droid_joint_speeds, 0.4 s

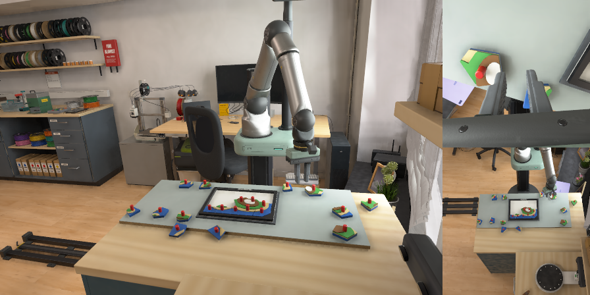R joints -29 33 0 118 0 29 5, 433 214 81, 0 0 -100, 41 -91 0, 23. Torso joints 594. Base. Camera 1441 170 544, -92 -24 -31, -23 97 -6

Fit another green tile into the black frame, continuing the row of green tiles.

[-0.21, 0.01, 0.05, -0.03, -0.06, 0.01, 0.09, 0.79, 0.000, 0.000, 0.000, 0.000]
